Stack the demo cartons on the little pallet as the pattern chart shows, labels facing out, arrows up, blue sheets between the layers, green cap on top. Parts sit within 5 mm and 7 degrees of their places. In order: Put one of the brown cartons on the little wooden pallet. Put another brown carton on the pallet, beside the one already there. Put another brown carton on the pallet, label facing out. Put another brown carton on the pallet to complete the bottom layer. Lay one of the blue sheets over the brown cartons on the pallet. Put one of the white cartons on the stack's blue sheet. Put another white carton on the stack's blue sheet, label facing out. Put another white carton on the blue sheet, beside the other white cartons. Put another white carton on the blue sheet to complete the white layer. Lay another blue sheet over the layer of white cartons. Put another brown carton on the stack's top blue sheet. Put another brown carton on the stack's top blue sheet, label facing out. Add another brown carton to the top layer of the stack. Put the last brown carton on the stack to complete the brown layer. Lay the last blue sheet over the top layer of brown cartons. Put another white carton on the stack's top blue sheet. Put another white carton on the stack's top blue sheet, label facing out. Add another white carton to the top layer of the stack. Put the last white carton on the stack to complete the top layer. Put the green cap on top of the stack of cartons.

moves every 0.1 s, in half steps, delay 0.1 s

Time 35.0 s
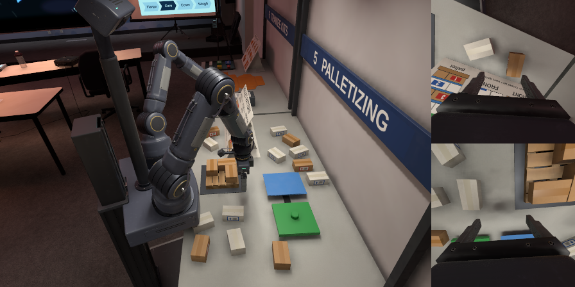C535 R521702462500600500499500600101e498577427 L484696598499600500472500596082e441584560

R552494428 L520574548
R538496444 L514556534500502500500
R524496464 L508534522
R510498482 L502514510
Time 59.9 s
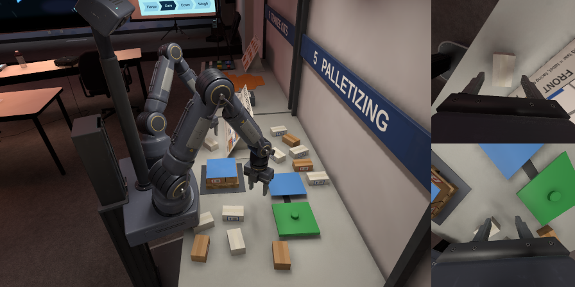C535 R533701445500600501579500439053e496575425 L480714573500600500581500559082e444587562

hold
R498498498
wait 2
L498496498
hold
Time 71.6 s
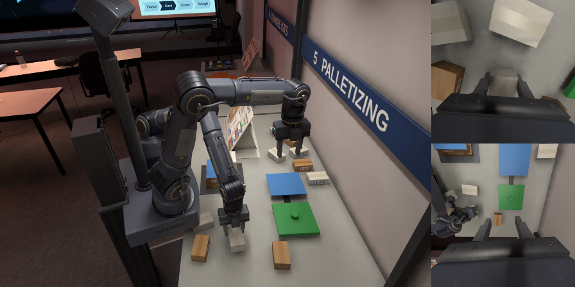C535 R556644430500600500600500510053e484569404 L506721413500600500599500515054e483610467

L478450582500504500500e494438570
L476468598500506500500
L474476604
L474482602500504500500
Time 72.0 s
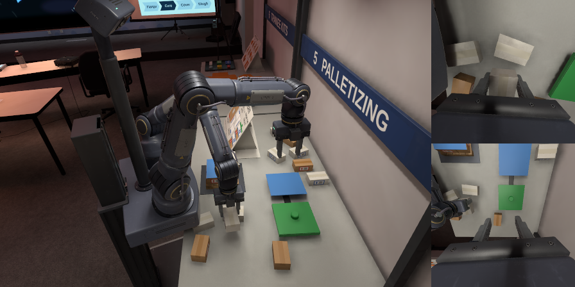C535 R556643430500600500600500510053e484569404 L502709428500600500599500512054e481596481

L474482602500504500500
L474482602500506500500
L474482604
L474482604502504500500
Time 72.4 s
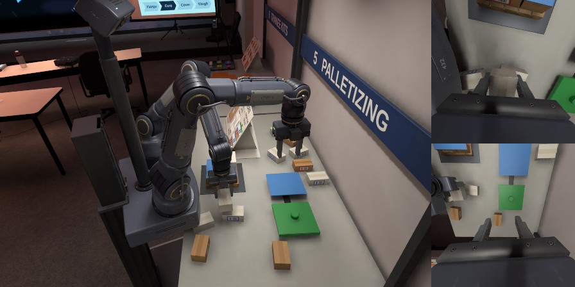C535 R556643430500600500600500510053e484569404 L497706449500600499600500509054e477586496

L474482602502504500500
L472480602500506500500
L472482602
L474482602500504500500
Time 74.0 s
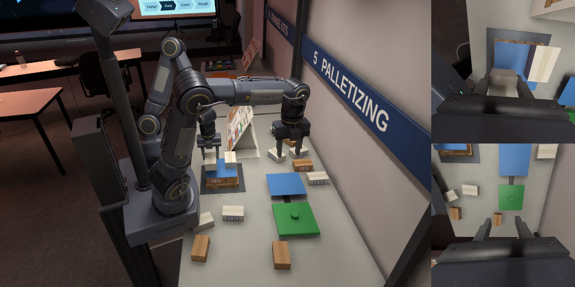C535 R556643430500600500600500510053e484569404 L484699502500600500600500501054e454574534

L498544498
L498536498
L498524500
L498512500
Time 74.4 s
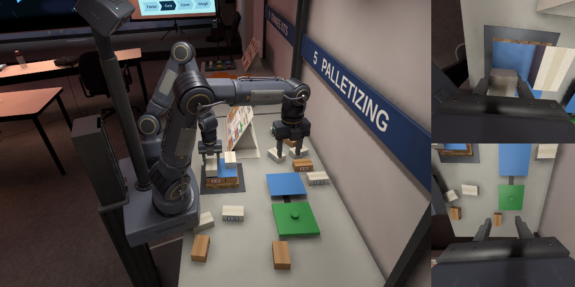C535 R556643430500600500600500510053e484569404 L484708502499600500600501501054e463578530

L498508500500502500514
L498504500500500500512
hold
hold
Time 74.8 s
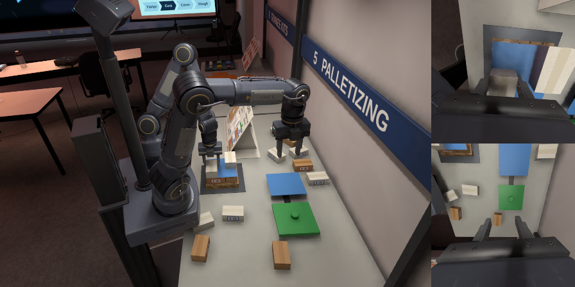C535 R556643430500600500600500510053e483569404 L484710502499600500600501501055e466579528

hold
hold
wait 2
R504508508500494498529 L498484500
R512522520500486498500 L498464502
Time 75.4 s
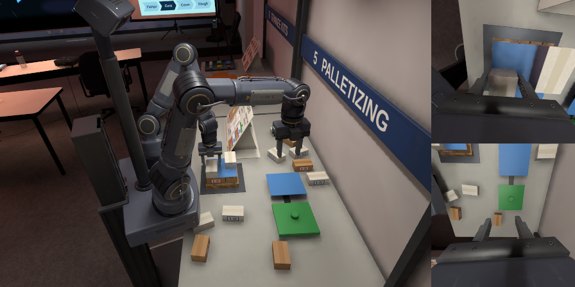C535 R556643430500600500600500510053e484569404 L484710502499600500600501501066e466579528

R522540534500476498500 L496446508
R532554544500466496500 L496436518
R536558548500462494500 L496450548
R536560548500462494500 L494474578
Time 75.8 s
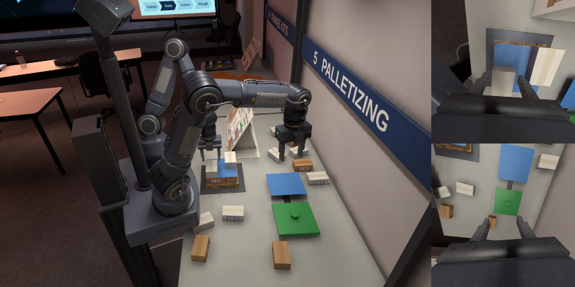C535 R561651436502600500596498527066e490571408 L484699504500600500600500501066e454575534

R538562550500462494500 L492494600
R538560550498462494500 L490506602
R538562550498462494500 L490510604
R538562548498462494500 L492510604
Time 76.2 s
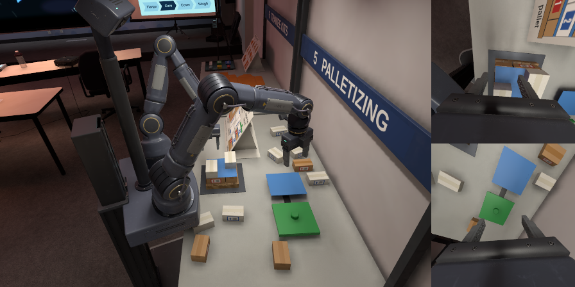C535 R569665447506600500585495552082e500577416 L483697523499600499600501501066e443574544

R538562548498460492500 L492510606
R538560548498462492500 L492510602
R538560548498462494500 L492510596502500498500
R538560548496462494500 L494508588
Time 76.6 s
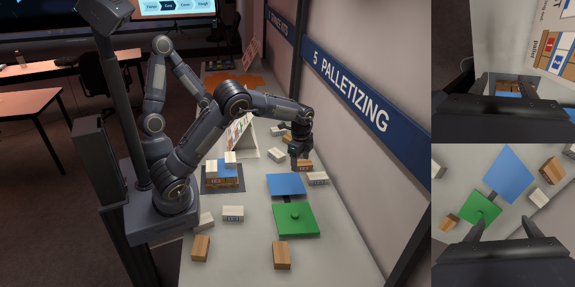C535 R578678458510599500567493574082e510585424 L481699545500600499600500501066e437576550

R538562548496462494500 L494506566
R538562548496462494500 L496504540
R538562548496462494500 L498500516
R538560546496462494500
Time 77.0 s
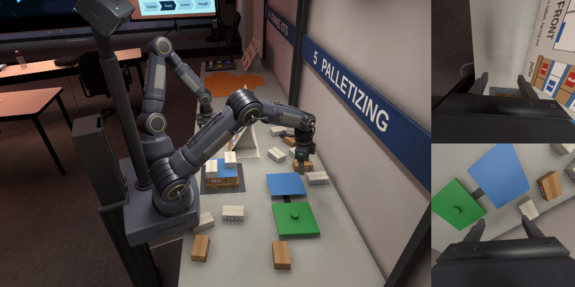C535 R586692468513599500543494590082e519597431 L480701559500600500600500501066e435578554

R538562548496462494500 L498498498
R538560546494464492500
R536558546494464492500
R532552542494466494500
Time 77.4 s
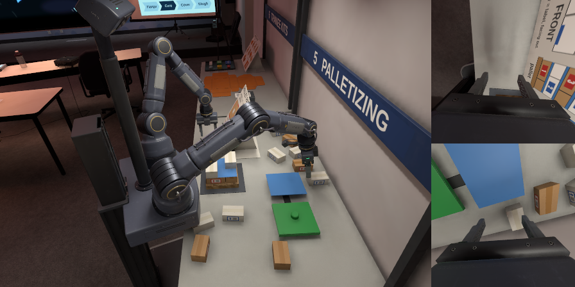C535 R595705479517599501516497599082e526612439 L480701560500600500600500501066e435578554

R524540530496476496500
R516524520498484496500
R508510508
hold
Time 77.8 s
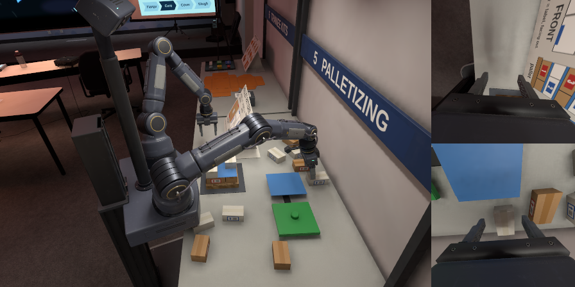C535 R600714486520598501497500600082e529625445 L480701560500600500600500501066e435578554

hold
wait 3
R500498496 L500498498
hold
L500498496
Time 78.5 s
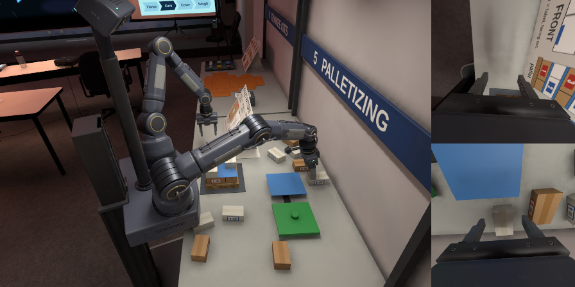C535 R601714486520598501496500600082e529625445 L480701560500600500600500501066e435578554

hold
hold
R502516498
R506536498
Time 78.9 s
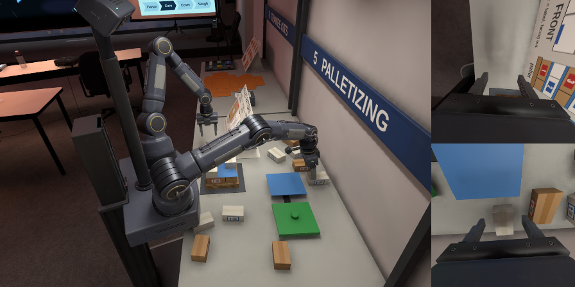C535 R601714486520598501496500600082e529625445 L480701560500600500600500501066e435578554

R508548498
R508546498
R506536500
R504524498500500498462
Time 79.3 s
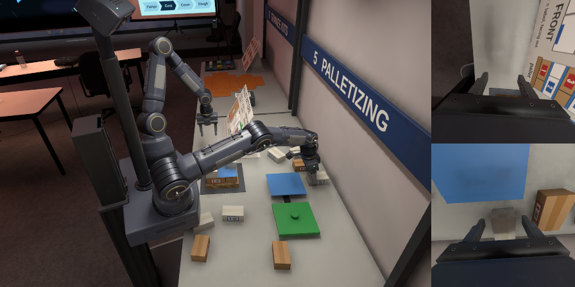C535 R603723486520598501497500600082e530634446 L480701560500600500600500501066e435578554

R500512498
hold
R498500498
hold
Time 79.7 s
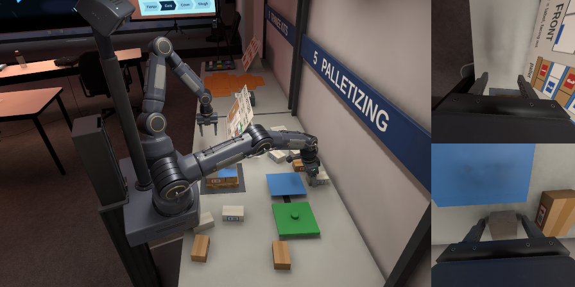C535 R603727486521598501497500600082e531637447 L480701560500600500600500501066e435578554

hold
hold
hold
hold
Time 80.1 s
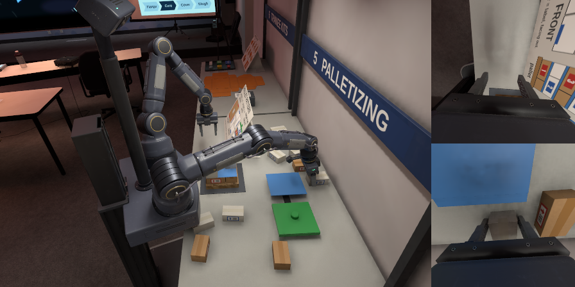C535 R603727486521598501497500600058e531637447 L480701560500600500600500501066e435578554

hold
R498482498
R496462498
R486434500
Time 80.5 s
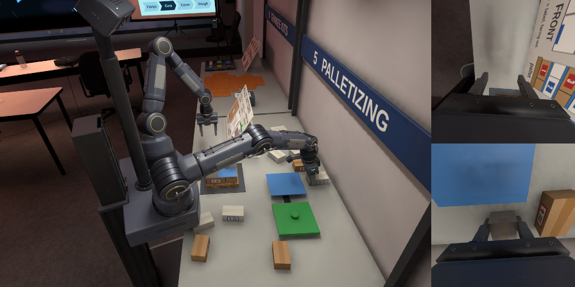C535 R603726486521598501496500600054e531636447 L480701560500600500600500501066e435578554

R468420500
R440426502e478402482
R414446502
R396464504500500502500
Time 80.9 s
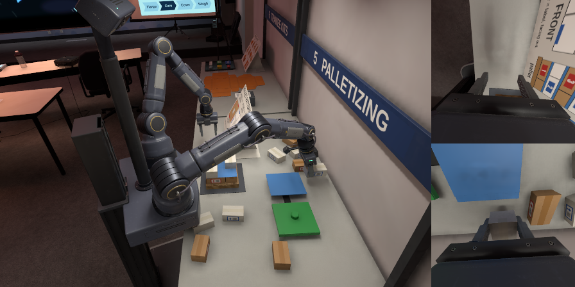C535 R597712486521598501497500600054e527620444 L480701560500600500600500501066e435578554

R394474502
R392478501
R394478502
R394478502500502500500
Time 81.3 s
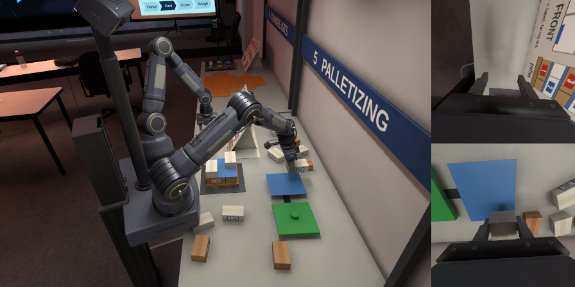C535 R575706487521598501497500600054e518601443 L480701560500600500600500501066e435578554

R394478502
R392478504
R392480502
R394482502500502502500
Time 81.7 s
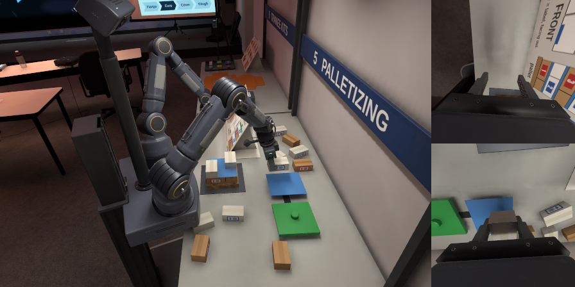C535 R552702488521598501497500600054e505588445 L480701560500600500600500501066e435578554

R390484501
R392486504
R392486502e444470506
R394488502e444476506
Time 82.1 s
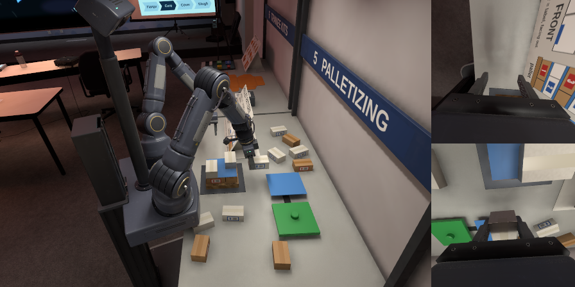C535 R530699489521598501498500600054e492580446 L480701560500600500600500501066e435578554

R394492502e442478510
R398494502e442482512
R406494502500502500500e448486510
R430498500e462492508
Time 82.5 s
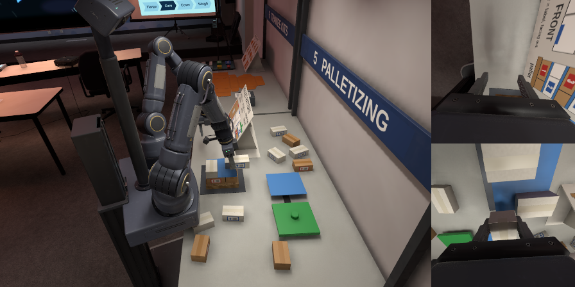C535 R508697489521598501498500600054e480575448 L480701560500600500600500501066e435578554

R454500498e476496506
R478500498e490500502
R492498498e498500500
hold
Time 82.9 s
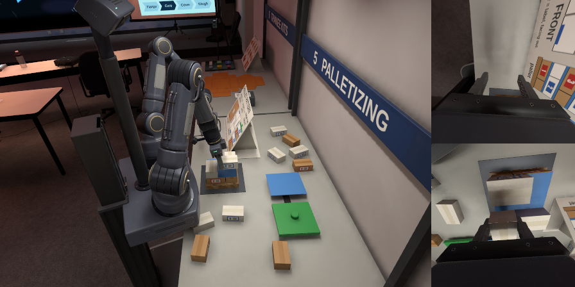C535 R497697490521598500499500600054e474573449 L480701560500600500600500501066e435578554

hold
R500514498
R500530498
R500542498
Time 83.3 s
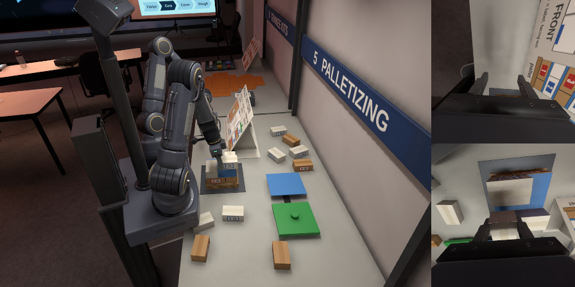C535 R497698490521598500499500600054e474574450 L480701560500600500600500501066e435578554

R498544498
R496536498500500500500
R494522500
R494514502
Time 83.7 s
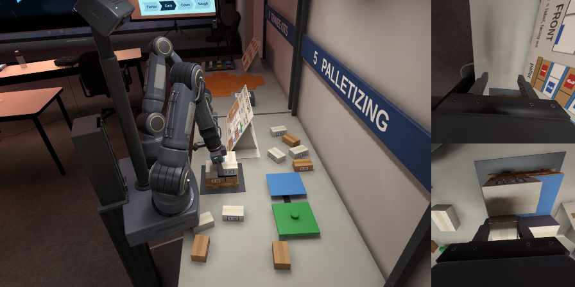C535 R497707490520598500499500600054e474578458 L480701560500600500600500501066e435578554

R494512502500500500514
R496506500500500500512
hold
R500500498
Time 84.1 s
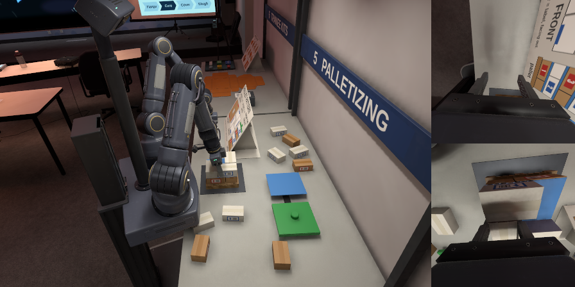C535 R496709491521598500499500600054e473580461 L480701560500600500600500501066e435578554

hold
hold
hold
hold
R498482498 L512486498
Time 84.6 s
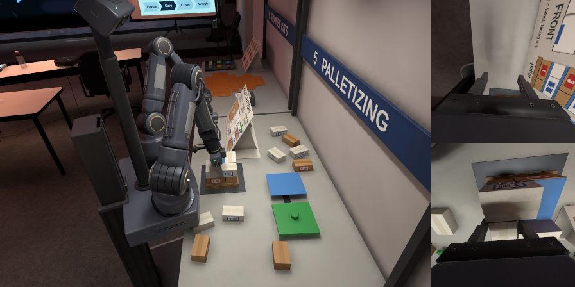C535 R496710491520598500499500600066e473580461 L480701560500600500600500501066e435578554

R498462496 L526470498
R498434488500500504500 L546450498
R496416478500500510500 L562434498
R494422460500500520500 L574424496
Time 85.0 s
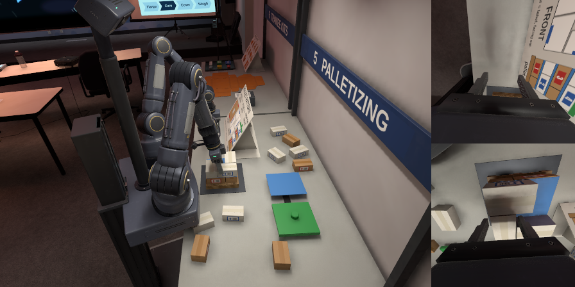C535 R496702490519598500499500600066e474576454 L486696560500600500600500501066e435577553

R492442448500500528500 L578420496
R494464454500500524500 L578422498
R496480470500500516500 L576422498
R496492486500500508500 L574422500
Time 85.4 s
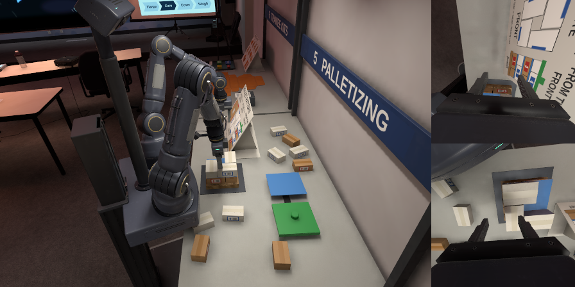C535 R495689482504600500499500600066e482570433 L502679560500600500600500501066e437577551

L574424498
L572426498
L564434498
L548450498
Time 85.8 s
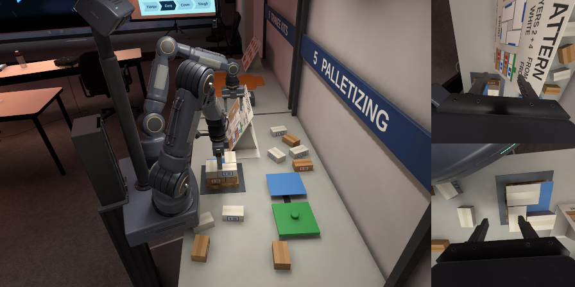C535 R495688480500600500499500600066e483570430 L518663560500600500600500501066e444578551

L530468498
R498498498 L512484498
hold
hold
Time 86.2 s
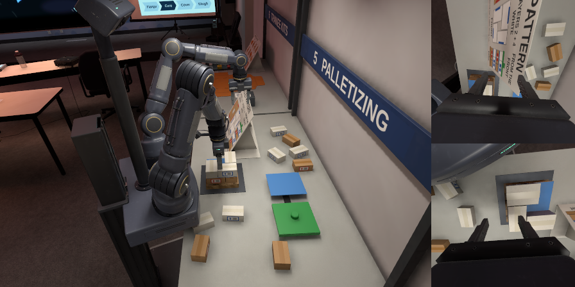C535 R495688480500600500499500600066e483570430 L525656560500600500600500501066e449580550

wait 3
R500502496
hold
R498500498
hold
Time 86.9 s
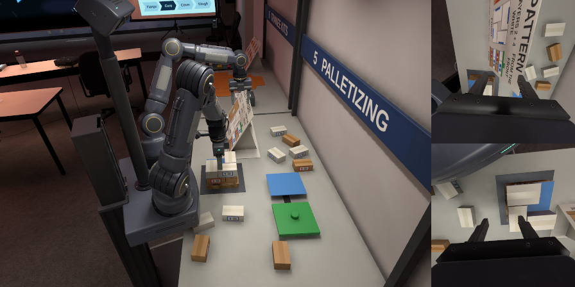C535 R495689480500600500499500600066e483570430 L525656560500600500600500501066e449580550

hold
hold
B501505497
B501513491
B502524483
